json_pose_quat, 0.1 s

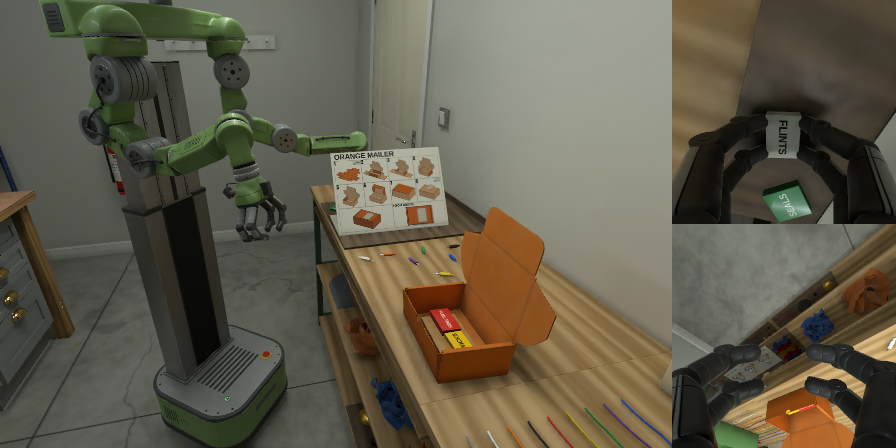R 478 -201 1059, 26 0 -97, 0 100 0, 39, tips 19 -28 131, 18 28 131, -18 28 131, -18 -28 130. L 406 529 883, 0 0 -100, 83 -56 0, 28, tips 18 21 145, 18 -23 145, -18 -23 145, -18 21 145. Base. Camera 992 -854 1464, -41 81 -42, 90 44 -2
{"right": {"position": [0.478, -0.201, 1.059], "rotation": [0.132, 0.001, 0.991, 0.000], "gripper": 0.039, "thumb": [0.019, -0.028, 0.131], "index": [0.018, 0.028, 0.131], "middle": [-0.018, 0.028, 0.131], "ring": [-0.018, -0.028, 0.130]}, "left": {"position": [0.406, 0.529, 0.883], "rotation": [0.001, -0.882, -0.471, -0.001], "gripper": 0.028, "thumb": [0.018, 0.021, 0.145], "index": [0.018, -0.023, 0.145], "middle": [-0.018, -0.023, 0.145], "ring": [-0.018, 0.021, 0.145]}, "base": [0.000, 0.000, 0.000]}

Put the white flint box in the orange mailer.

{"right": {"gripper": 0.040}, "left": {"position": [0.405, 0.531, 0.897], "rotation": [0.000, -0.882, -0.472, -0.001], "gripper": 0.013, "thumb": [0.018, -0.012, 0.128], "index": [0.018, 0.024, 0.117], "middle": [-0.018, 0.024, 0.118], "ring": [-0.018, -0.025, 0.117]}}
